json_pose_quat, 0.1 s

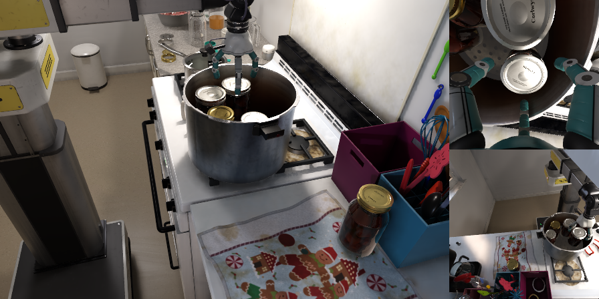R 25 716 1149, 0 1 -100, -98 21 0, 111, tips 0 -63 147, 55 32 147, -55 32 147. Camera 871 439 1627, -73 21 -65, 27 96 1
{"arm": {"position": [0.025, 0.716, 1.149], "rotation": [0.003, -0.628, 0.778, 0.004], "gripper": 0.111, "thumb": [0.000, -0.063, 0.147], "index": [0.055, 0.032, 0.147], "middle": [-0.055, 0.032, 0.147]}}

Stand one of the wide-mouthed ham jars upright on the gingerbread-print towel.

{"arm": {"position": [0.025, 0.715, 1.121]}}
